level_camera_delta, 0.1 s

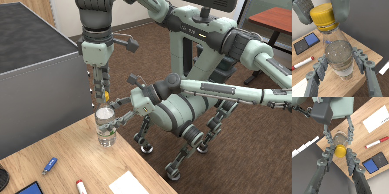R -95 356 434, 0 100 0, -13 0 -99, 30. L -96 469 434, -85 50 -18, -20 0 98, 60. Camera 581, 5 65 76, 100 -7 0

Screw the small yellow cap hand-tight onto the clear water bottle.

R499502500500543500470 L501500500500500500493
